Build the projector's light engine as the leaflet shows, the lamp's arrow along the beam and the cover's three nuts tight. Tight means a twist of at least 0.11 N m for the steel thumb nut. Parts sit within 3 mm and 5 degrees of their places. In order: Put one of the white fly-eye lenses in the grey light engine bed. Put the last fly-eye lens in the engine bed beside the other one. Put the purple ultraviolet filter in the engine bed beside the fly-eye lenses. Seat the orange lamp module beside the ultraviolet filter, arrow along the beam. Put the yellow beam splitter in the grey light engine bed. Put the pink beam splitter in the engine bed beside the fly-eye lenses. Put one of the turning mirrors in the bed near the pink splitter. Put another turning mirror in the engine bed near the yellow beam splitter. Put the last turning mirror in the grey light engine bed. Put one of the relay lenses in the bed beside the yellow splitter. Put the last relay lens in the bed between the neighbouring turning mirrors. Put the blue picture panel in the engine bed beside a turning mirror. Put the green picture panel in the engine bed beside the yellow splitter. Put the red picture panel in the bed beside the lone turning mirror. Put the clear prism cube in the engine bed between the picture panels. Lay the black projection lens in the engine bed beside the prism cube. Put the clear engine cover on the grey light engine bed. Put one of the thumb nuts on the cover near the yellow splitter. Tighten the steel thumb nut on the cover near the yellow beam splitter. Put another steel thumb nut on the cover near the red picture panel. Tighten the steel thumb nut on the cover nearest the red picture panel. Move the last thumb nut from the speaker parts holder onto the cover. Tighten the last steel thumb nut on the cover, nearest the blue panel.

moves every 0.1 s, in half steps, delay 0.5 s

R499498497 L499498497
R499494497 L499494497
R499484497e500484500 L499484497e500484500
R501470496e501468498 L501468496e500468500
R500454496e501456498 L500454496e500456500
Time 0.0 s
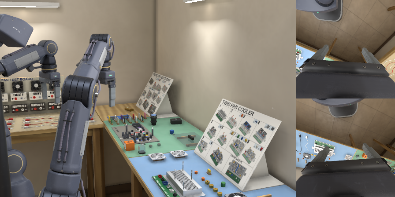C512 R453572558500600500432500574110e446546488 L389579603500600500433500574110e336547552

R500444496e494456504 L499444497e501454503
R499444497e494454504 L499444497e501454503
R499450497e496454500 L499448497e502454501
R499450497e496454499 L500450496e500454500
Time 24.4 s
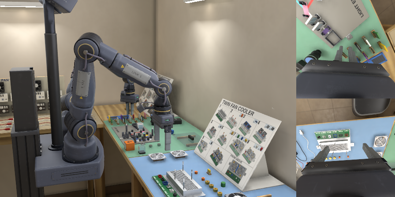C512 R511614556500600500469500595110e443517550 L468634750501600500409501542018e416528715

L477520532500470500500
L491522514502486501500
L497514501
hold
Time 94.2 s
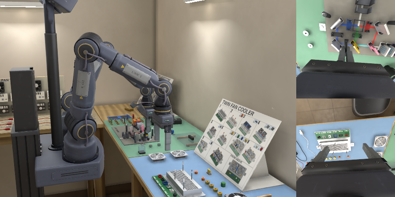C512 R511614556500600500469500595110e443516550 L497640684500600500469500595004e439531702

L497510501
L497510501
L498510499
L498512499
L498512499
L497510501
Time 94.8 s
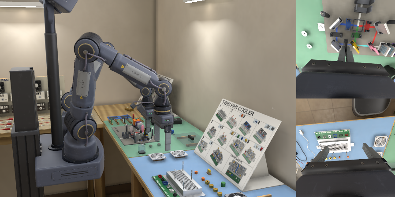C512 R511614556500600500469500595110e443516550 L497641684500600501470499595004e440532702

L497508501
hold
hold
L498500499
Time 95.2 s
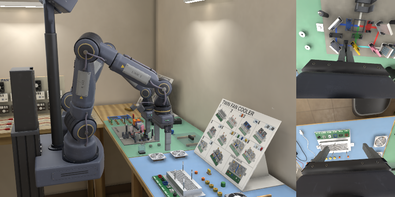C512 R511614556500600500469500595110e443516550 L497644684500600501470499595004e442533702

hold
hold
hold
L498498499
hold
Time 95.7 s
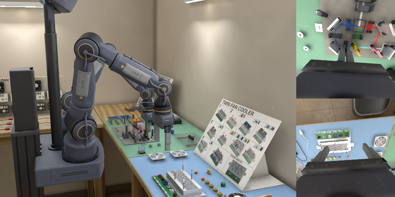C512 R511614556500600500469500595110e443516550 L497645684500600501470499595004e442533702

hold
hold
L497498501500500500514
L497500501500500500508
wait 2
L498498499
L498490499
L498476499
L493456512500492500500
L483440530500480500506
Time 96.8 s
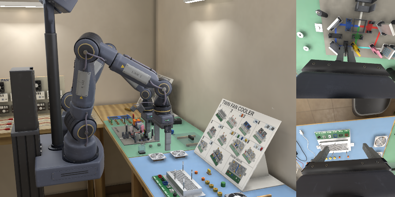C512 R511614556500600500469500595110e443516550 L497645684500600501470499595012e442533702

L464448561500462500500
L448474589500446500500
L437494607500434500500
L435500612500430500500
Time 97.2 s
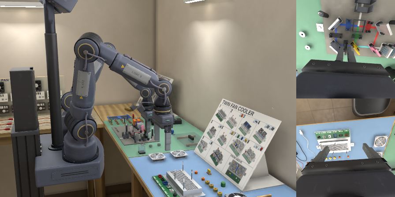C512 R511614556500600500469500595110e443516550 L496641685500600501468499595012e439531702

L435500612500430500500
L434498614500430500500
L435498612501430498500
L437498611501430498500
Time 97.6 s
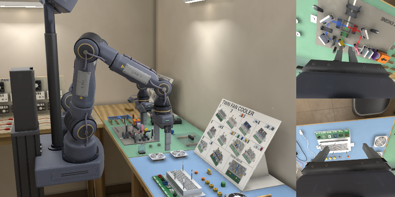C512 R511614556500600500469500595110e443516550 L489634698500600501443499582018e430527704

L435498612500428500500
L436500609500432500500
L440500606502436501500
L442502600502438501500
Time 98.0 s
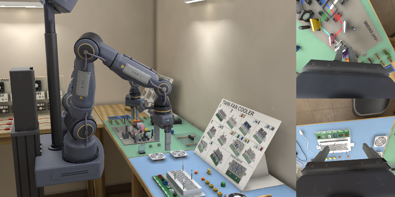C512 R511614556500600500469500595110e443516550 L477634722500600500410500545018e420524707

L458512572500454500500
L477524538500476500500
L491522512500492500500
L497510501
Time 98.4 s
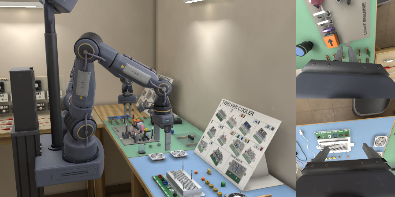C512 R511614556500600500469500595110e443516550 L462634748500600500401500490018e414525711

hold
hold
hold
hold
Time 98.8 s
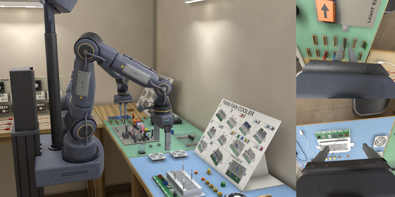C512 R511614556500600500469500595110e443516550 L457638758500600500405500468018e416528715

L499498497
hold
L499498497
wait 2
L499502497
L503514499500502500500
L507528498500504500500
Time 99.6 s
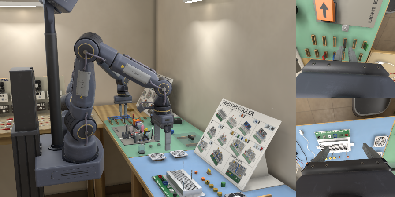C512 R511614556500600500469500595110e443516550 L457638758500600500405500468018e416528715

L504536500e513518518
L500534500e509516516
L498520499e507510511
L501508498501500498482
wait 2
